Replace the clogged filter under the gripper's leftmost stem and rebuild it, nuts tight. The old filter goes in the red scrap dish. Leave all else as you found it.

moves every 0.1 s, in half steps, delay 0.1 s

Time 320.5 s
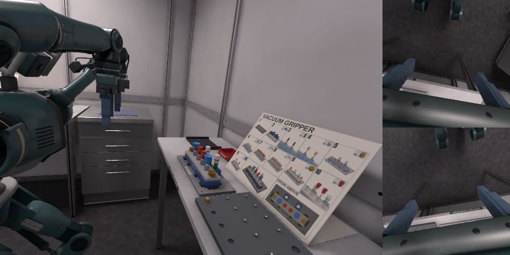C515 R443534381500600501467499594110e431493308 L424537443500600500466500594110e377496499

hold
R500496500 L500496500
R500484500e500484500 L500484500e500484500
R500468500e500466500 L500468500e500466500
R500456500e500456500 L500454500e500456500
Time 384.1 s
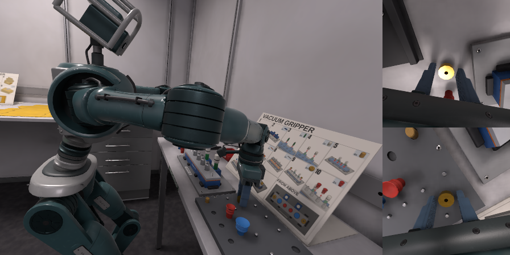C515 R550586372499600500512500599038e503514315 L513589475500600500488500401038e461521526

L499460498498514501500
L502432492500528500500
L503410483500540500500
L504406463500548500500
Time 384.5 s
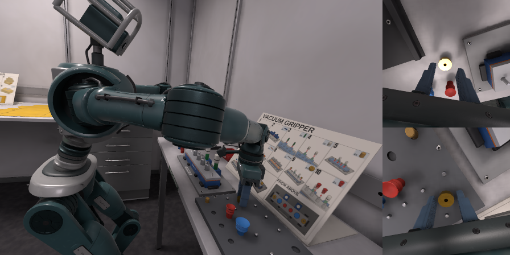C515 R550586372499600500512500599038e503514315 L513576473500600500469500405038e461515526

L506418442501554502530
L509444418501552502500
L512470402498548501500
L510488396498544501500
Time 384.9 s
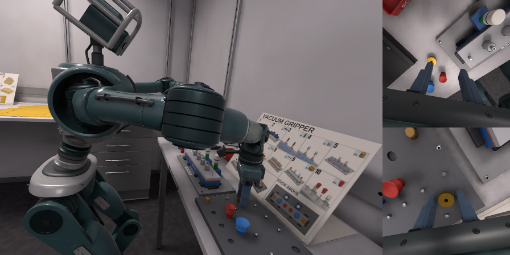C515 R550586372499600500512500599038e503514315 L515563457500600500436500423057e469510515

L511498393500542500500
L510500391500540500500
L511502393499540498500
L510508406499538498500
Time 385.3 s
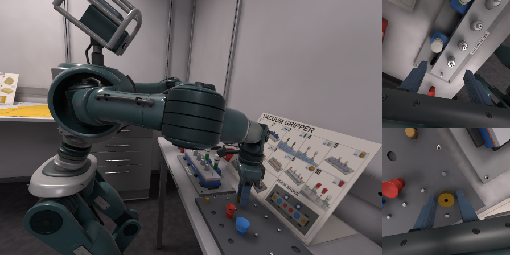C515 R550586372499600500512500599038e503514315 L517563437499600500418500443068e477510502

L509516421499536498500
L506528449500530500500
L503540476500524500500
L500530493497514499500
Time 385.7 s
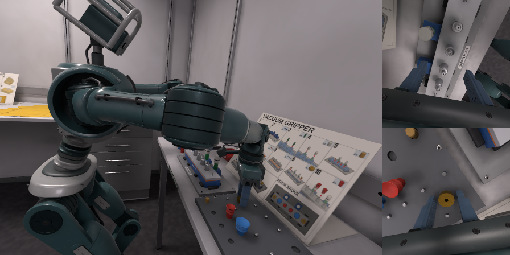C515 R550586372499600500512500599038e503514315 L518567423500600501406500465068e482512487

hold
L500500500500500500500
hold
hold
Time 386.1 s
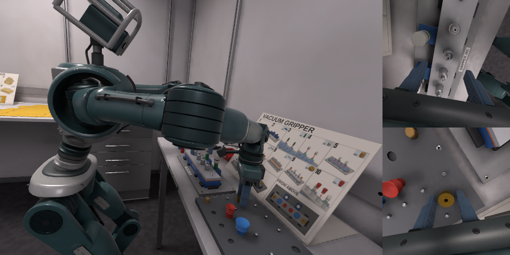C515 R550586372499600500512500599038e503514315 L518570422500600500405500469068e482514487

L501516502500498500500
L504530502
L504542502
L500544500
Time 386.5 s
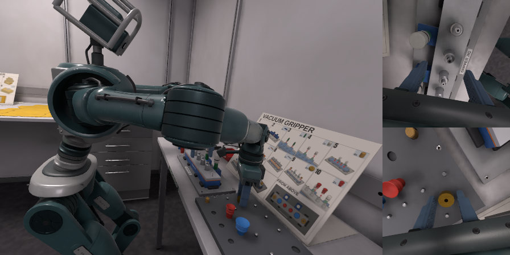C515 R550586372499600500512500599038e503514315 L519575422500600500405500468068e482517487

L500536500
L500524500
L500512500
hold
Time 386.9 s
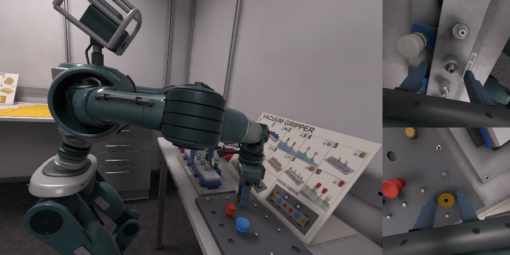C515 R550586372499600500512500599038e503514315 L519581422500600500405500468068e483520486

hold
L500500500500500500481
hold
hold
hold
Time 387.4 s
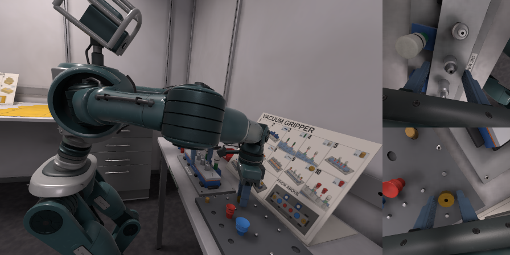C515 R550586372499600500512500599038e503514315 L519581422500600500405500468056e483520486

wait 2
L500496500500500500504
L500492500
L500488500
L500486500
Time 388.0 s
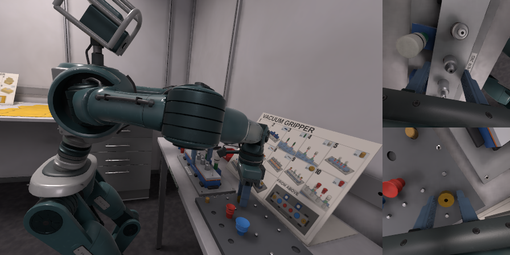C515 R550586372499600500512500599038e503514315 L519580422499600500405500468056e483519487

L500488500
L500492500
hold
hold
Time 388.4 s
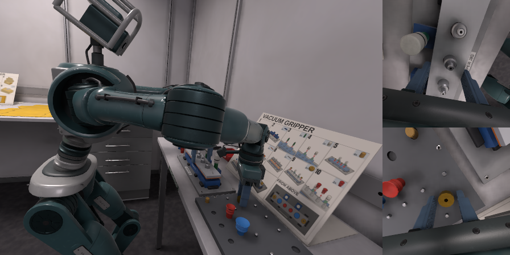C515 R550586372499600500512500599038e503514315 L519579422499600500405500468056e483519487

L500474500
R500496500 L500450500
R500476500500506500500 L499436503
R499452503500516500500 L495442513
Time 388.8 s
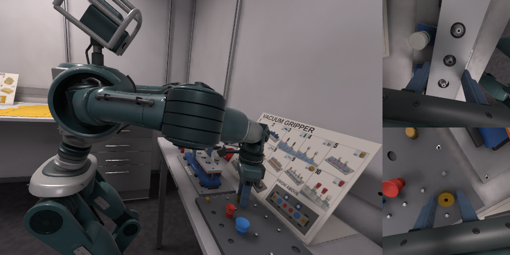C515 R550584372499600500514500599038e503514315 L519571423500600500405500468056e482514487

R493428515500528500500 L484458543e485468545
R483414529500538500500 L471476574e475482576
R472422554499544498500 L463488594e464490593
R461442573499544498494 L459496602
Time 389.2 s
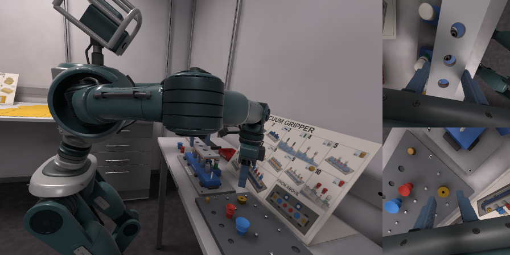C515 R548570376500600500535500594038e502509315 L514565433500600500405500468056e479510496

R453466586498542501500 L458498604
R452482592501540502500e526474555 L458498604
R448494594501538502500 L457498603500500500500
R448498594500536500500 L457498603
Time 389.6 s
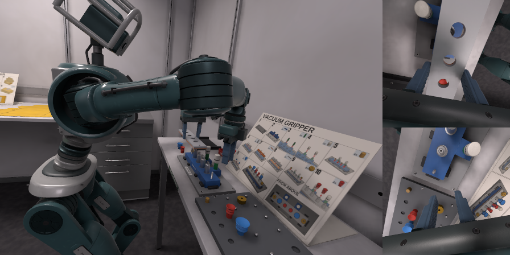C515 R538563395500600500561500579032e507503324 L505564455500600500405500468056e468510516

R447500595500534500500 L458498604
R450500596500534500500 L458500604
R451500595500534500500e518482582 L460500603
R451500595500536500500e513480586 L459498599
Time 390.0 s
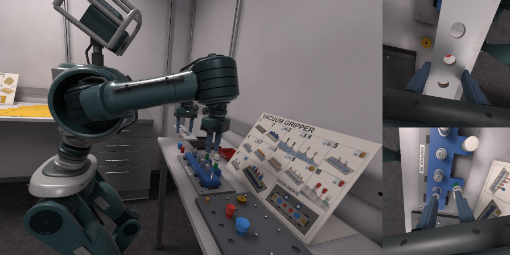C515 R526563418500600500581500558032e513499344 L495565480501600500405501468056e447513536

R450504593502536499500e509486586 L466498582
R452510589502536499500e505492584 L477498558
R465520566500530500500 L488498528
R479526539501522502500
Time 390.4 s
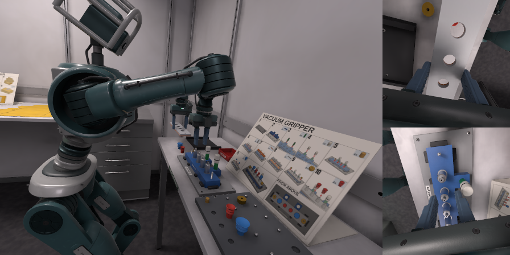C515 R516565436500600499593500536032e514497362 L490565493501600500405501468056e435514543

R491518516503512501500
L502498499
R500500500
hold
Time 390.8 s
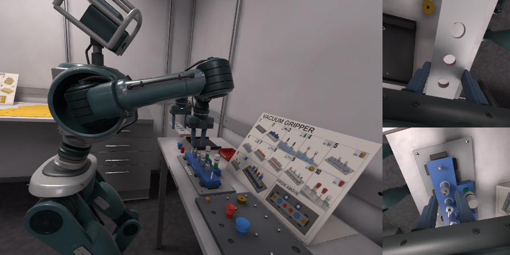C515 R515567438500600501595500531032e515498364 L490565493500600500405501468056e435514542

R500502500
R497514499
R496528501
R496538501
R498540501
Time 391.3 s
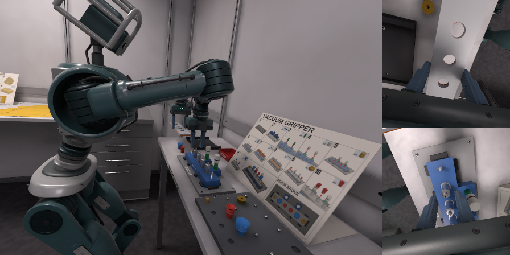C515 R514572439500600500595500531032e515501365 L490565493500600500405501468056e435514543

R497534499
R500524500
R500512500
hold
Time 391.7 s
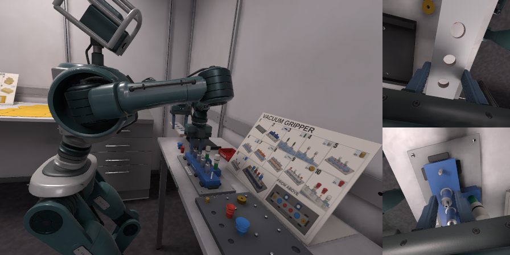C515 R514578439500600501595500531032e516503366 L490565493500600500405500468056e435514543

hold
R500498500500500500477
hold
hold
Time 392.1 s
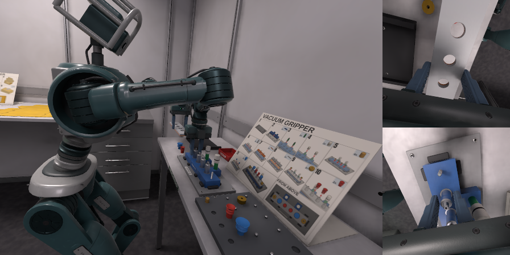C515 R514578439500600501595500531023e516503366 L490565493500600500405500468056e435514543

hold
hold
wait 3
R499496498
R500492500
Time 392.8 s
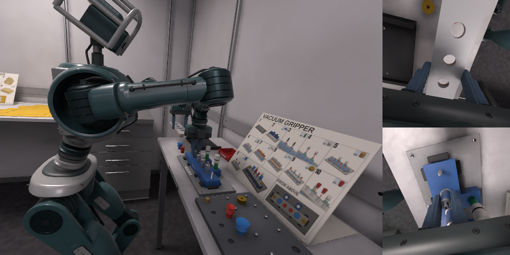C515 R514578439500600501595500531017e516503366 L490565493500600500405500468056e435514543

R500486500
R500482500
R500478500
R500472500
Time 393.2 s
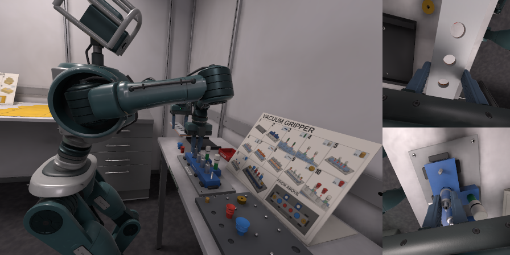C515 R514574439500600501595500531017e516502365 L490565493500600500405500468056e435514543

R501460497
R504450492
R516448470
R527456445e491476445
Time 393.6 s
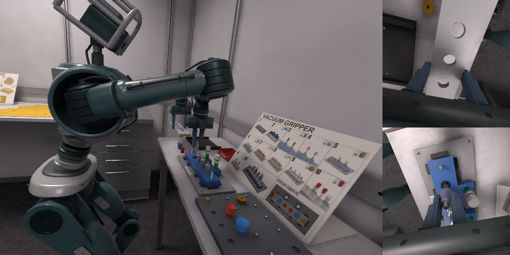C515 R515566437500600501595500531017e515498363 L490565493500600500405500468056e435514543

R537474421
R544490406
R550498400
R550500400
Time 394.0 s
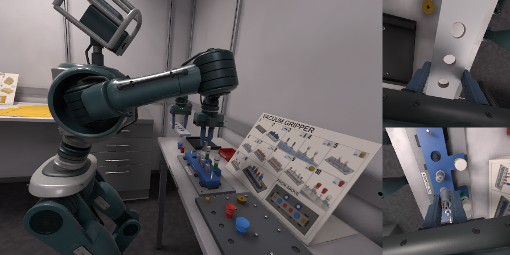C515 R523561420500600501595500531017e513496348 L490565493500600500405500468056e435514543

R550500400
R548500401e474512423
R550500400e471510430
R550500400e469514434
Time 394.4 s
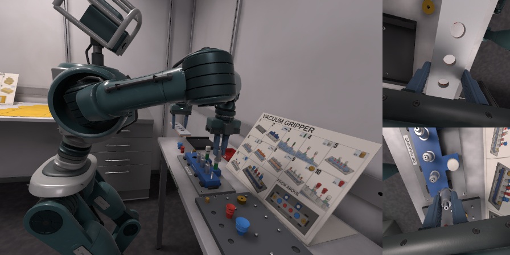C515 R536561396500600501595500531017e507500326 L490565493501600500405501468056e435514543

R550500400e469516441 L500498500
R550500400e469516448
R550506400e471516454
R548514401
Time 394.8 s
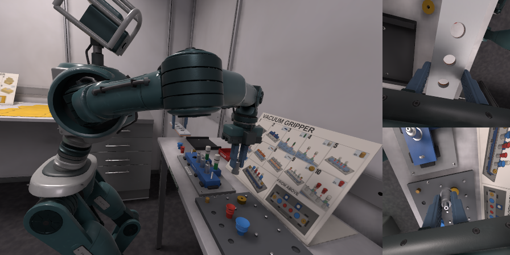C515 R546562374500600501595500531017e500504314 L490565493500600500405500468056e435514543

R546532408
R542550417
R531570440
R517580464
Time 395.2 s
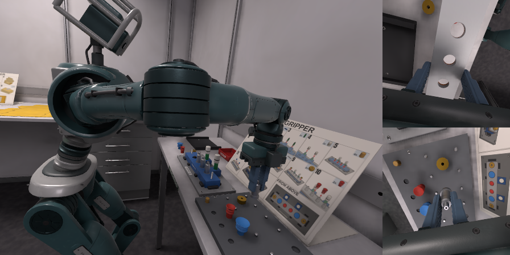C515 R555572356499600500595500531017e497510309 L490565493501600500405501468056e435514543

R507568485
R502544496
R498520501
R498506501
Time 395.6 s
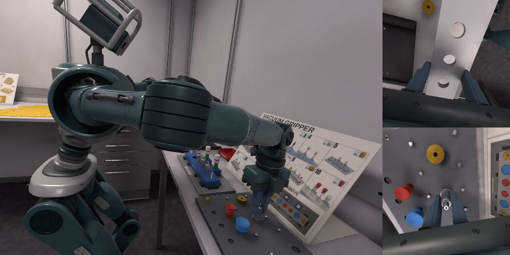C515 R556582354500600500595500531017e497513309 L490565493500600500405500468056e435514543

hold
hold
R500500500500500500515
hold
hold
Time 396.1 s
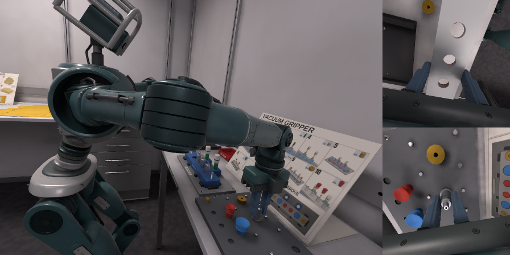C515 R556582354500600500595500531024e497513309 L490565493500600500405500468056e435514542

hold
R500488500
R500466500
R497438507e494474499
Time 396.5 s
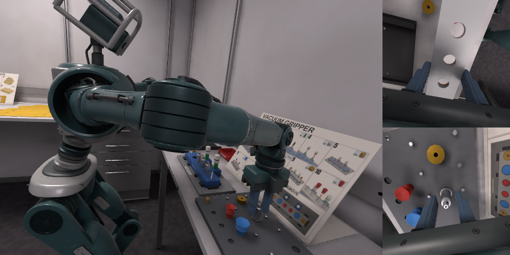C515 R556579354500600500595500531032e497512308 L490565493500600500405500468056e435514542

R491420516
R482422537
R470442562
R459468582498500501492
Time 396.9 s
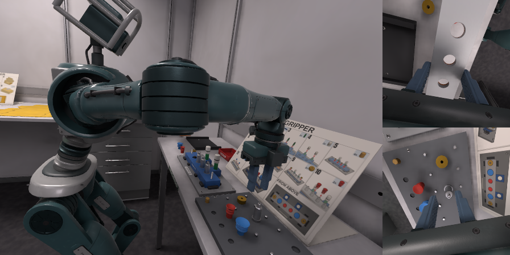C515 R553565360500600500595500531032e496508309 L490565493500600500405500468056e435514542

R453486593
R451496597e527478542
R451500597
R451500597
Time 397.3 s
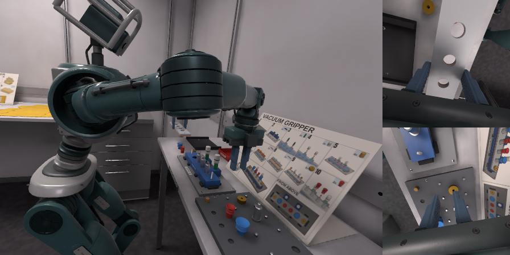C515 R542562383500600499595500531024e503502319 L490565493500600500405500468056e435514542

R451502597
R451500597
R452500596
R452500596e525480578
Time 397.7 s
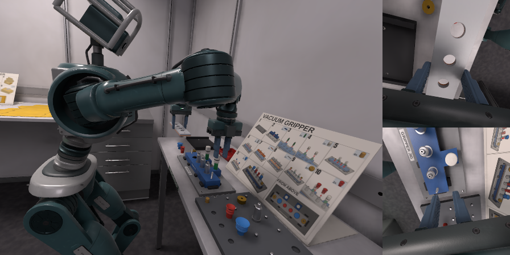C515 R533562401500600499595500531024e508500328 L490565493500600500405500468056e435514542

R451500597
R451500597
R451502597
R456510591
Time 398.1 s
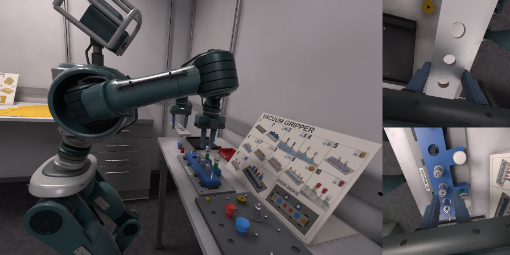C515 R522562423500600500595501531024e513497346 L490565493500600500405501468056e435514542

R460526583
R470538562
R484544533502498499500
R494536509
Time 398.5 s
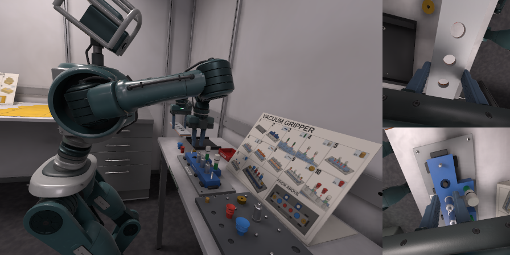C515 R515568438500600500595501531024e515499363 L490565493500600500405500468056e435514542

R498518501e500502507
R500504500500500500500
R500500500
hold
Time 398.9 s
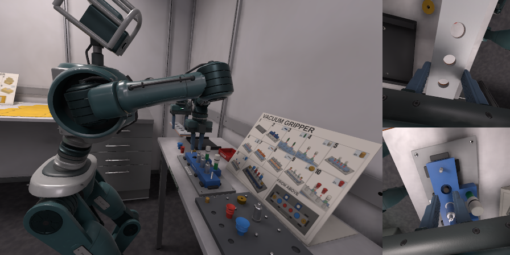C515 R514572439500600500595500532024e515500365 L490565493501600500405501468056e435514542

R500510500
R500530500
R500542500
R500542500
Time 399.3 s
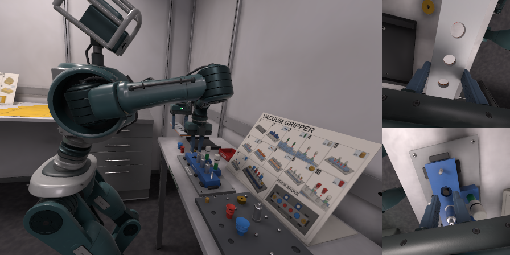C515 R514576439500600500595500532024e516501366 L490565493500600500405501468056e435514542

R500528500
hold
R500502500
R500500500500500500483
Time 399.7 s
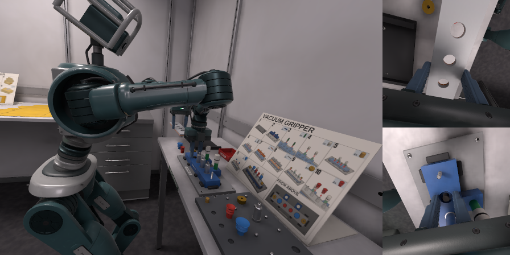C515 R514581439500600500595500532024e516505367 L490565493500600500405500468056e435514542

hold
hold
hold
hold
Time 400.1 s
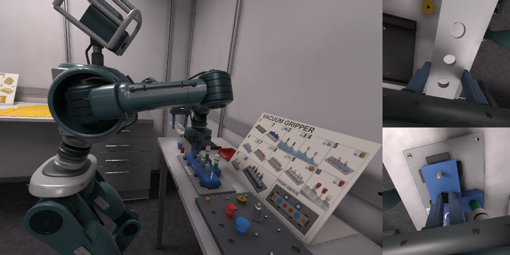C515 R514581439500600500595500532011e516505367 L490565493500600500405500468056e435514542

hold
R499496498
R499490498
R500484500
R500480500
R500476500
